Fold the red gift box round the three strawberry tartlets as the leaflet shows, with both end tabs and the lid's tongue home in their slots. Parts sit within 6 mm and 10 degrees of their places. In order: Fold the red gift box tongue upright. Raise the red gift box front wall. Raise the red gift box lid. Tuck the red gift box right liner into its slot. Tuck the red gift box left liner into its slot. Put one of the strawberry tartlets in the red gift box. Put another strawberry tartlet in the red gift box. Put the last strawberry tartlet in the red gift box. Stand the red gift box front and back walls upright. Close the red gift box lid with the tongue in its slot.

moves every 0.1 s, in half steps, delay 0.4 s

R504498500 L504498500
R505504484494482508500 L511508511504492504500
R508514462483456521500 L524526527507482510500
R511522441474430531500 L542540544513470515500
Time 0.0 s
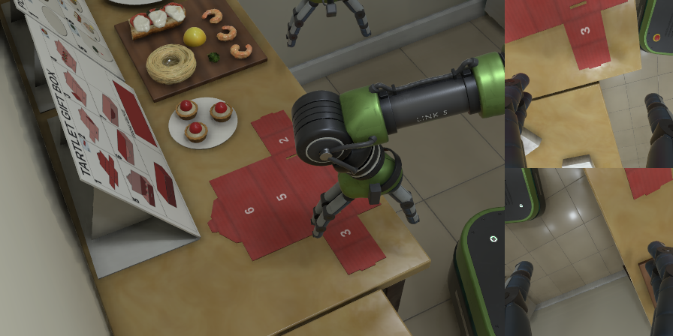C552 R519713502500600500400500494126t500425646i512574647m488574647e583627506 L526713391500600500600500506126t500575645i512426647m488426647e590627396

R516522431472416534500 L551546553515464515500
R520518427476410535500 L555542555517460515500
R522516429478408533500 L557540555519458513500
R526516431482408531500 L557536555519456511500
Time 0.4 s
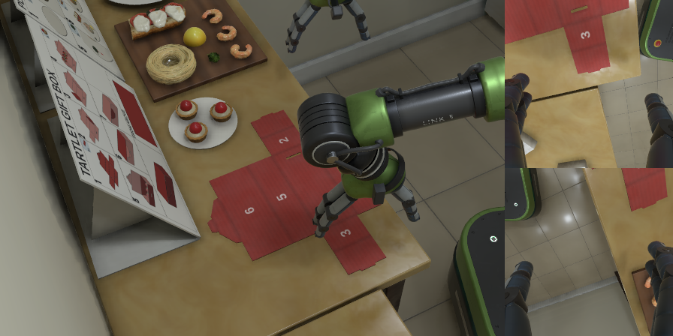C552 R519715498494600494402493480126t500425646i512574647m488574647e586630505 L528716394497600502599503512126t500575645i512426647m488426647e593629396

R528514435486406527500 L559532555522454509500
R531512440491404526500 L561526556522454507500
R535510442495404526500 L565520556524454505500
R539508446499404524500 L569514554526454501500
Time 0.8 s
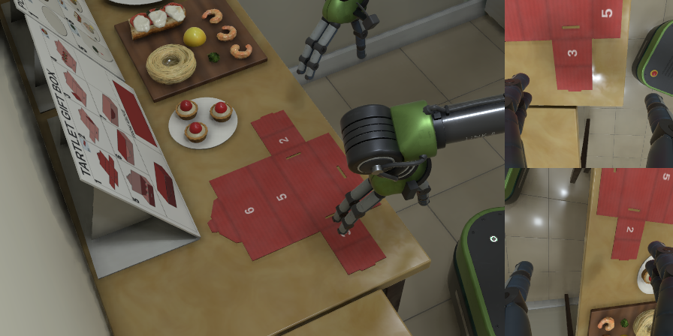C552 R522718486484595473428470437126t500425646i512574647m488574647e600640503 L537723403487599510593508535126t500575645i512426647m488426647e608641397

R541508448503404524500 L569510554526452499500
R541508452507404522500 L569506552526452497500
R541508456509404523500 L569500552526452495500
R540506460513404523500 L569496550528454494500
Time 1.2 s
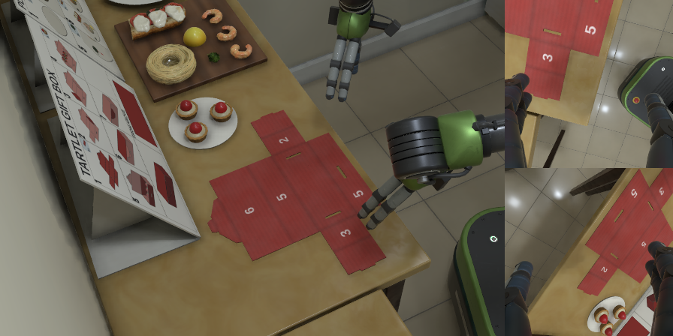C552 R527720475489591460476459412126t500425646i512574647m488574647e611646502 L546728413480596517580506560126t500575645i512426647m488426647e625649398

R540506462517406525500 L569490550531456492500
R540504466523406525500 L569486548531458490500
R538502468525408525500 L569482546531458488500
R536498472529408526500 L570480544531458486500
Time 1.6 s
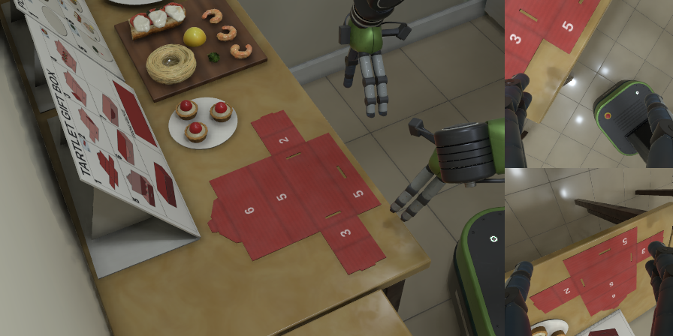C552 R534722467500592460532462413126t500425646i512574647m488574647e619649501 L557729422476594525560494580126t500575645i512426647m488426647e641653399

R534496474532410528500 L570476542533460484500
R531494476534412530500 L568470542533460482500
R529492476536414532500 L568466540535462480500
R523492481531432526500 L554472533527470484500
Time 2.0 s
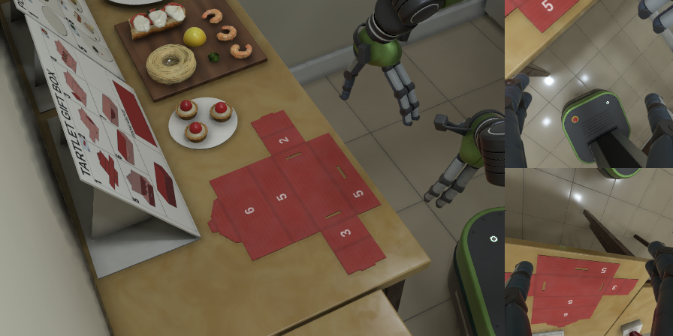C552 R540723461505596474578480441126t500425646i512574647m488574647e628651501 L569726430474590534538477590126t500575645i512426647m488426647e657654400

R513494489519460517500
R504496496 L514494509508494496500
L504498502
L502500500502500500500
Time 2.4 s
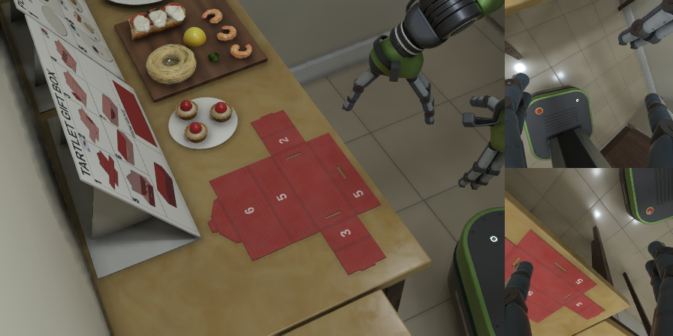C552 R545722458496600495599503486126t500425646i512574647m488574647e636653503 L580722438475585545513457589126t500575645i512426647m488426647e671653401

hold
hold
hold
R506498502 L504498502
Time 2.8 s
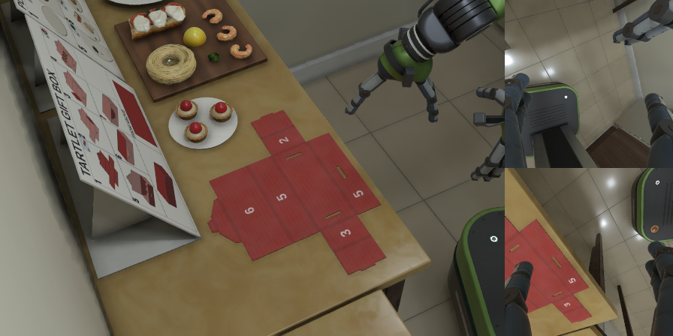C552 R545721457491600500600509498126t500425646i512574647m488574647e639653504 L582720439475584549507452587126t500575645i512426647m488426647e676652401

R506498502 L504498502
hold
hold
hold
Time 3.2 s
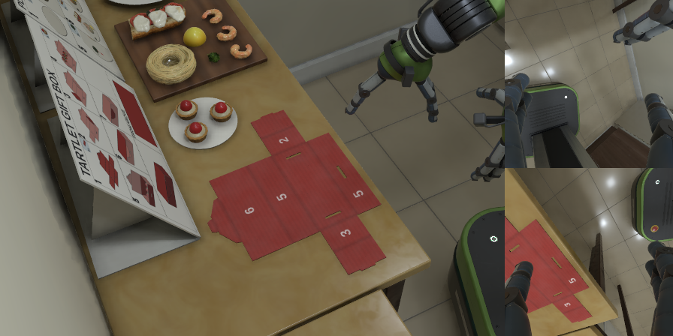C552 R546721457491600500600509497126t500425646i512574647m488574647e639653504 L583720439475584549507452587126t500575645i512426647m488426647e676652401

B502499502
B509496506
B518492513
L498500502 B528488520
B537484527
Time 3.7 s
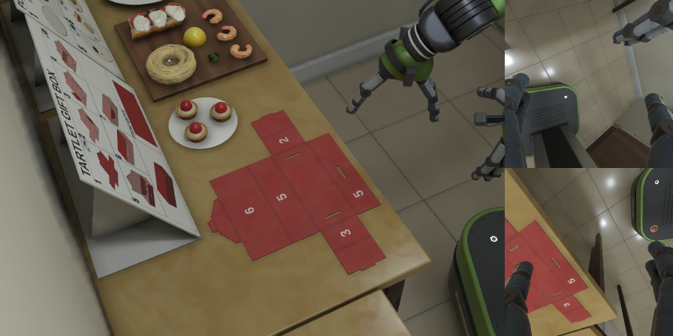C552 R546721457491600500600509497126t500425646i512574647m488574647e640653504 L583720439475584549507452587126t500575645i512426647m488426647e677652401

B546480532
B552477537
B557476541
B560475544
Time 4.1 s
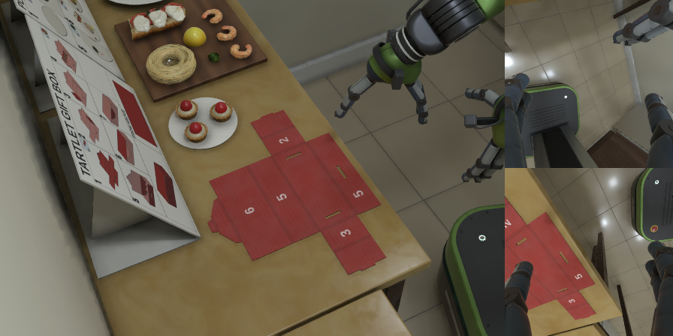C552 R539721454491600500600509502126t500425646i512574647m488574647e631653505 L576720438472583548504451587126t500575645i512426647m488426647e672652404

B563475545
B563474545
B561475544
B557476542
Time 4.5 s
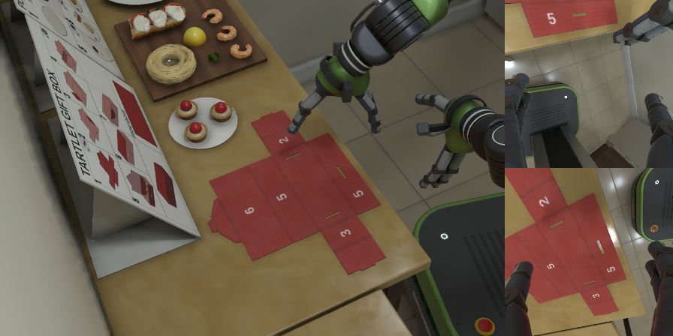C552 R516721448491600498599509513126t500425646i512574647m488574647e605653508 L555720436467584544494452587126t500575645i512426647m488426647e656652411

B553478538
B547480533
B539483528
B530487522
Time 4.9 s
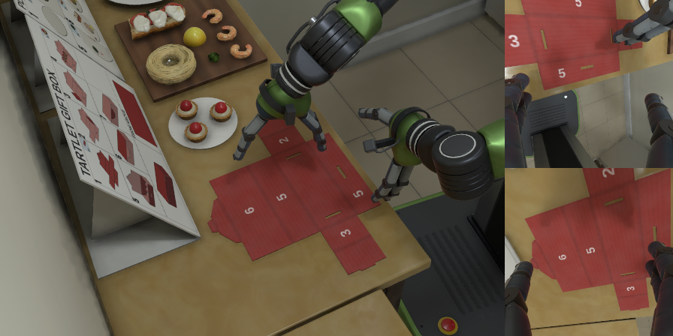C552 R491722436492600497596509525126t500425646i512574647m488574647e572653507 L532720429462584540483452586126t500575645i512426647m488426647e635652418

B521491515
B511495508
hold
hold
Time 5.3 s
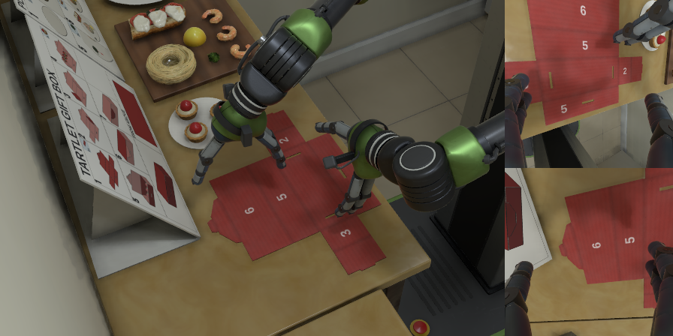C552 R475722425492600497594508534126t500425646i512574647m488574647e547653504 L516720422459584536475452584126t500575645i512426647m488426647e619652421

hold
hold
hold
hold
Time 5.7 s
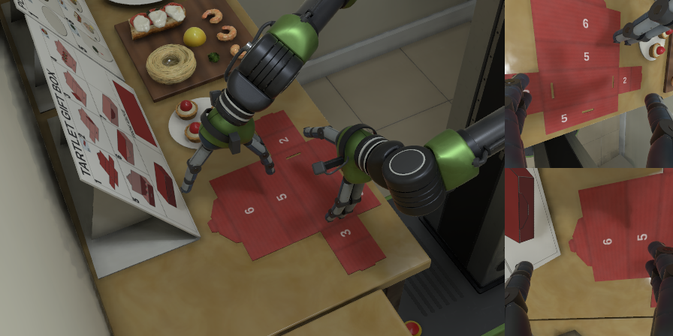C552 R472721423492600496593509536126t500425646i512574647m488574647e540654502 L513720421458584535473452583126t500575645i512426647m488426647e614652422

hold
hold
hold
hold
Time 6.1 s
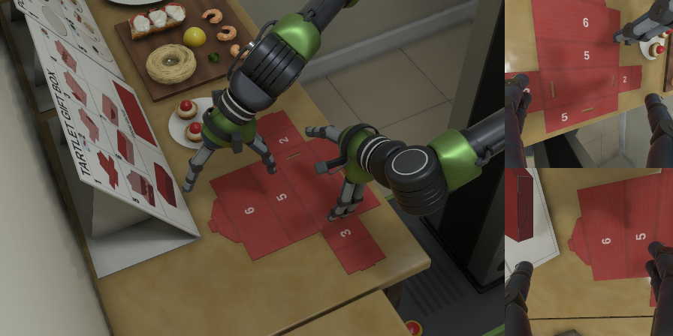C552 R472721423492600496593509536126t500425646i512574647m488574647e540653502 L513720421458584535473452583126t500575645i512426647m488426647e614652421

hold
hold
hold
hold
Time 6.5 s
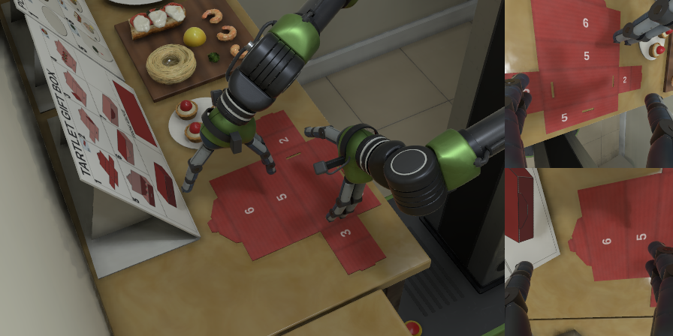C552 R472721423492600496593509536126t500425646i512574647m488574647e540653502 L513720421458584535473452583126t500575645i512426647m488426647e614652421

hold
hold
hold
hold
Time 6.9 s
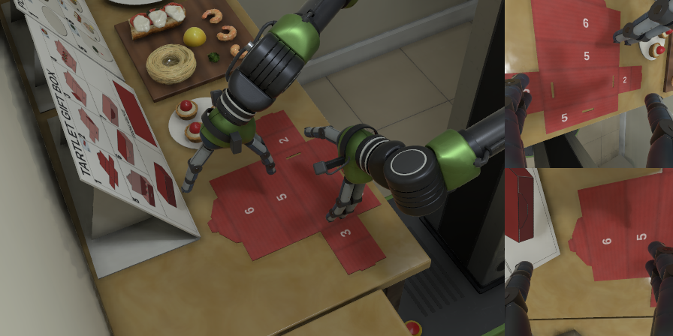C552 R472721423492600496593509536126t500425646i512574647m488574647e540653502 L513720421458584535473452583126t500575645i512426647m488426647e614652421

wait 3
R494512496500498498500t500505500i500495500m500495500 L497514510t500495500i500505500m500505500
R487526487502496496500t500512500i500488500m500488500 L495528518500502500500t500488500i500512500m500512500
R479538481502496494500 L491540526t500488500i500512500m500512500
R475542479502496494500t500511499i500489499m500489499 L491544526t500489500i500511500m500511500
R475542479502494494500t500511500i500489500m500489500 L489546523500502500500t500489500i500511500m500511500
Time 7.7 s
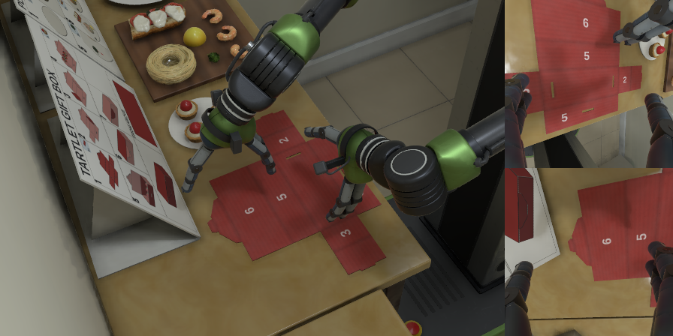C552 R472721423492600496593509536126t500425646i512574647m488574647e540653502 L513720421458584535473452583126t500575645i512426647m488426647e614652421

R477542479502494494500t500511500i500489500m500489500 L491546524t500489500i500511500m500511500
R481542483502494494500t500512500i500488500m500488500 L493546520t500489500i500511500m500511500
R483544485502496494500t500511499i500489498m500489498 L497548516t500489500i500511500m500511500
R485546489t500511494i500488493m500488493 L497550510t500489500i500511500m500511500
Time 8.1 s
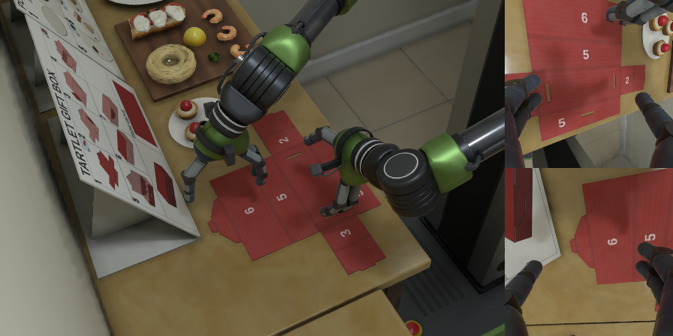C552 R469727420495600498592506538106t500437646i512561647m488561647e536652497 L511726424458584535474452584106t500562646i512439647m488439647e612652419

R487548489502498498500t500512489i500488488m500488488 L500550506t500489500i500511500m500511500
R492550494500498498500t500513485i500488486m500488486 L500542502t500489500i500512500m500512500
R496548496t500512489i500489490m500489490 L502530502t500488500i500512500m500512500
R500540500t500511494i500489495m500489495 L502518502t500488500i500512500m500512500
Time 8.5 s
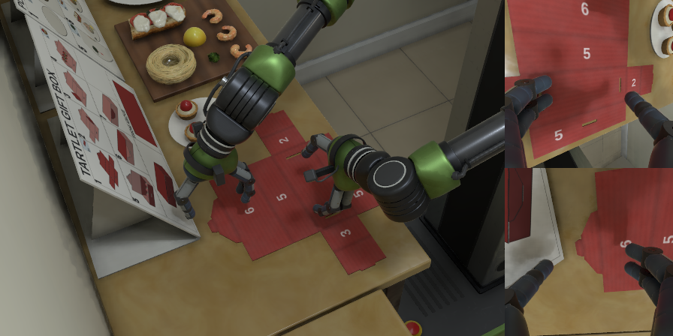C552 R465734417499600499591501541078t500451645i512547646m488547646e531650490 L510734427459584536475452584080t500549646i512452647m488452647e608653417

R502528502t500510498i500490499m500490499 L504512502t500488500i500512500m500511501
R502516504t500506497i500496498m500496498 L502516502t500487500i500513500m500510501
Rt500512494i500491497m500491497 L502522502t500496500i500502500m500499501
Rt500517490i500487494m500487494 L502520502t500490497i500507498m500504499
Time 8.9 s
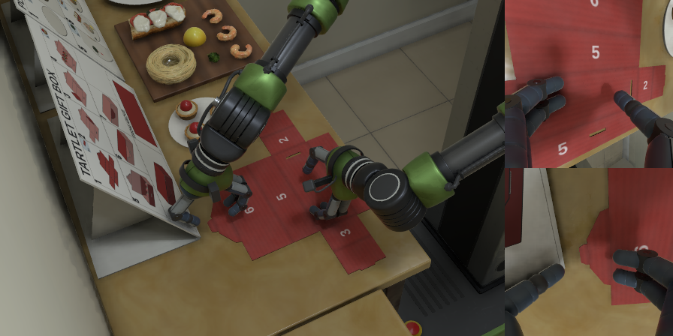C552 R463743415500600500591500542047t500467632i512531632m488531632e526648484 L509741427458584536475452584052t500536646i512465647m488468646e604654415

Rt500513493i500489496m500489496 Lt500481492i500515495m500510497
R500500500t500494505i500504503m500504503 Lt500472486i500522491m500516495
Lt500477488i500520492m500514496
Rt500488508i500508504m500508504 Lt500489495i500511496m500509498
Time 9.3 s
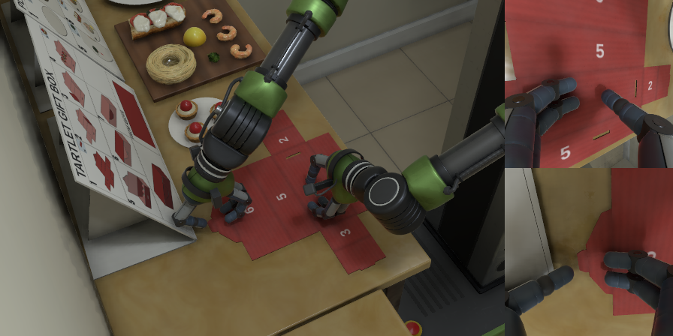C552 R464746415500600500591500542028t500477627i512522630m488522630e524647482 L509743427458584536475452584024t500522646i512478647m488484645e603654415

Rt500492504 Lt500515509i500489506m500486507
Lt500516509m500483507
Rt500498500 Lt500515507m500484506
R498500500t500502499 Lm500483506
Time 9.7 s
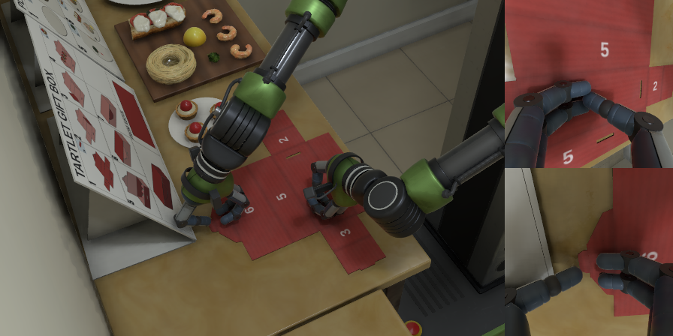C552 R463747415500600500591500542019t500482627i512518630m488518630e524647482 L509745427459584536475452584000t500501636i512495641m488496641e602654415

Lm500482506
Li500497501m500480506
R500500500 Lm500478506
Rt500501499 Li500497501m500476506
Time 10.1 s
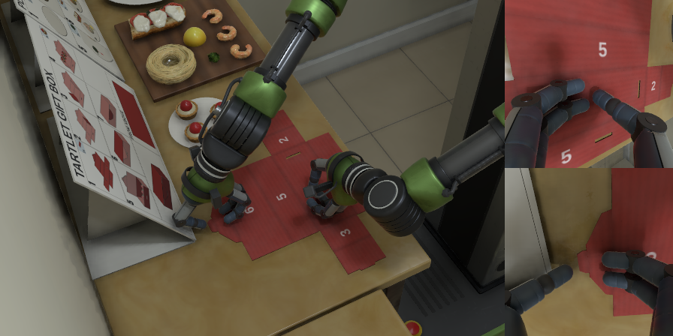C552 R463747415500600500591500542030t500475631i512521631m488521631e524647482 L509745428458584536475451584008t500515645i512486646m488494643e602654415

Lm500475506
Lm500474506
R500502500502500496500 Lm500472506
R498508502504500492500 Lm500471506
R498514504507498490500 Lm500470506
R498518502 Li500499500m500469506
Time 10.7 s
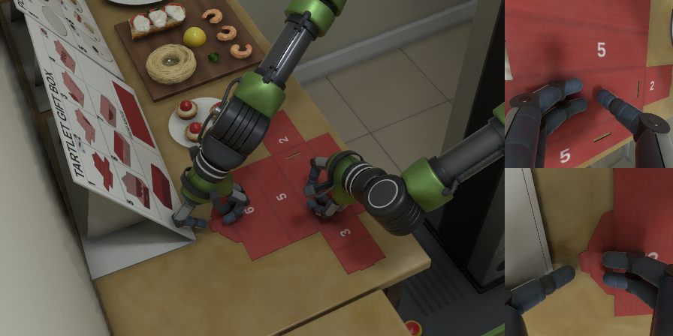C552 R463747415500600500591500542027t500477629i512521631m488521631e524646482 L509744428459584536475451584012t500517645i512484647m488492644e602654415

R498514500502500494500 L502508498i500501500m500468506
Lm500467506
Rt500500501 Lm500467506
Lm500466506
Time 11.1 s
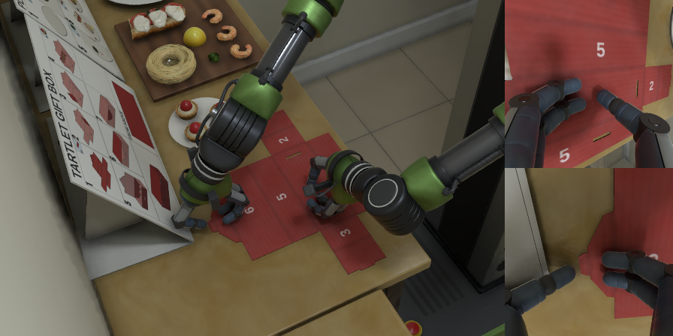C552 R463748415503600501591497542026t500478629i512521631m488521631e522645480 L509744428459583536475451583014t500517645i512483647m488490644e602654415

Lm500465506
R498510502 Lm500464506
Rt500505500i500496500m500496500 Lm500463506
R504508504t500506499i500495500m500495500 L502512496498502500500m500462506
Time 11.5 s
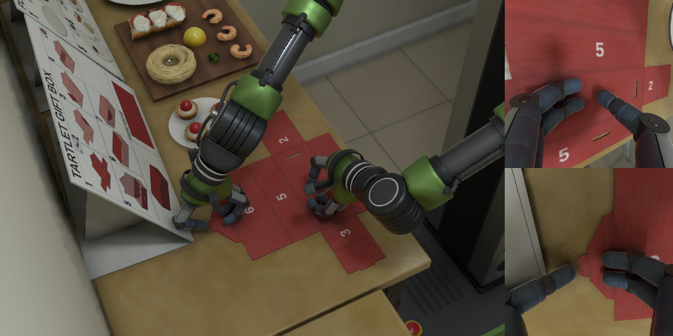C552 R463748415502600501590498543027t500477629i512521631m488521631e521645479 L509744428458583536475451584014t500517645i512484647m488488645e602654415

R508506504t500506499i500495500m500495500 Lm500461506
R508506504t500506500i500495500m500495500
R506502502t500505500i500495500m500495500 Lm500460506
Rt500502500i500495500m500495500 Lm500459505
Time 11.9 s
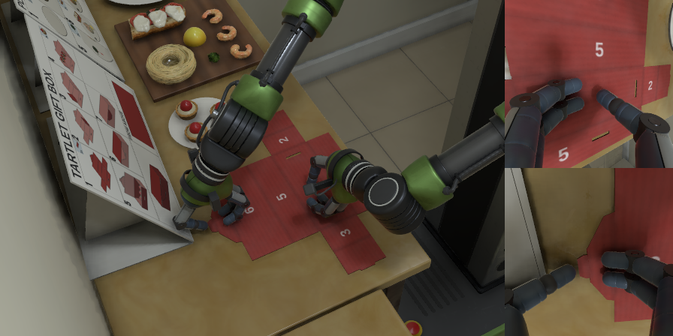C552 R463749416502600501590498543024t500479630i512520631m488520631e522645479 L509743428458583536475451583014t500517645i512484647m488488645e602654415

Rt500499500i500495500m500495500
Ri500495500m500495500 Lm500458505
Ri500495500m500495500
Ri500495500m500495500 Lm500457505
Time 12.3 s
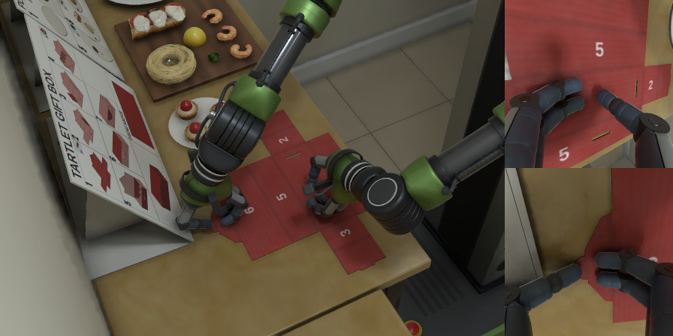C552 R464749416504600502590495542013t500484630i512514631m488514631e521645479 L509743428459584536475451584014t500517645i512484647m488488645e602654415

Ri500500499m500500499
Rt500503499i500499499m500499499 Lm500456504
Rt500505497i500499498m500499498
Rt500506497i500498499m500498499 Lm500455504
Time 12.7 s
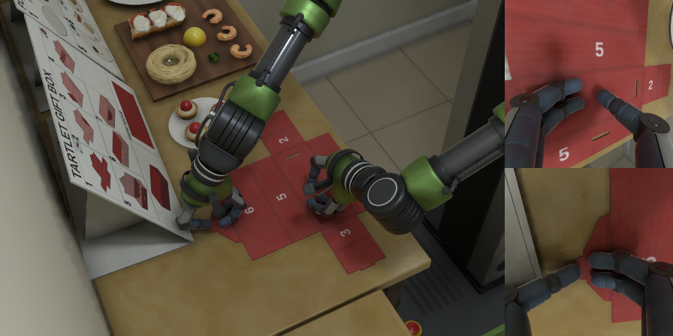C552 R464749416505600502590495542008t500483630i512508631m488508631e521645479 L509743428459584536475451584014t500517645i512484647m488488645e602654415

Ri500498499m500498499 L502512496
R504502502498500508500 Lm500454504
R506500502491500520500
R508498504486500533500i500499500m500499500 Lm500454503
R512496505482500541500t500505498 Lm500453503
R514498507482500541500
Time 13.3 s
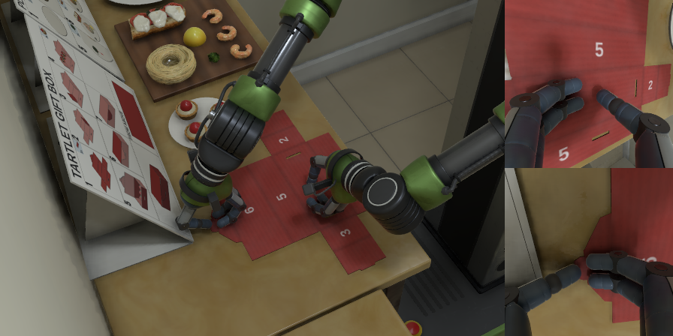C552 R464749416505600502590495542005t500484629i512506629m488506629e521645479 L509743428459584536475451584015t500517645i512484647m488487645e602654415

R516500507482500535500
R514502505486498527500 Lm500454503
R508500500t500503499i500499500m500499500
R508500500t500502499i500499500m500499500
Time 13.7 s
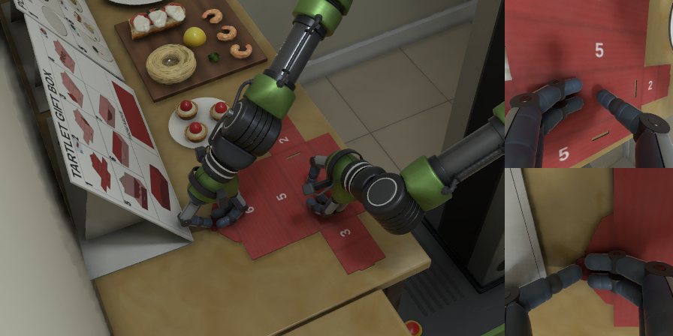C552 R464749416490599496590511542003t500484629i512505629m488505629e527648485 L509743428459584536475451584015t500517645i512484647m488486645e602654415

R510500503
R510498503t500502500i500500501m500500501
Ri500500501m500500501
hold
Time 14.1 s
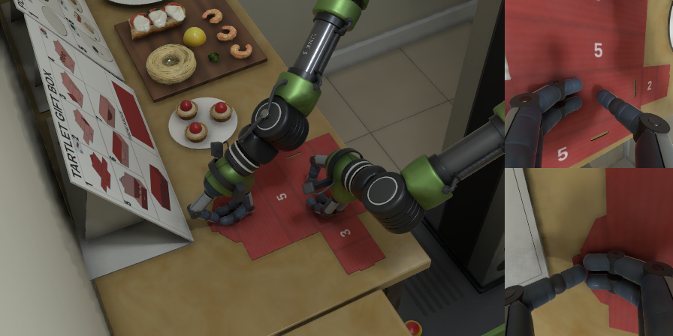C552 R465748417473596488586530541000t500489627i512503628m488503628e533651490 L509743428459584536475451584016t500517645i512484647m488485646e602654415

Rt500502500i500499500m500499500
Ri500498500m500498500
hold
Rt500502499
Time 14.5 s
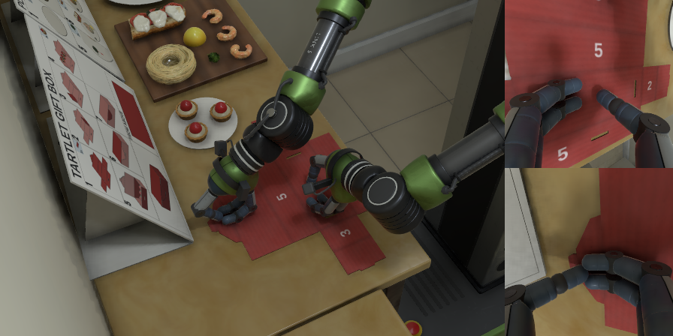C552 R466748417472595487586530541000t500491627i512502629m488502629e534651492 L509743428459584536475451584016t500517645i512484647m488485646e602654415

hold
hold
Rt500502499
hold
R498502496
Rt500502499
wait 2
R500490500507502486500
R498482500514502473500t500499500i500503500m500503500
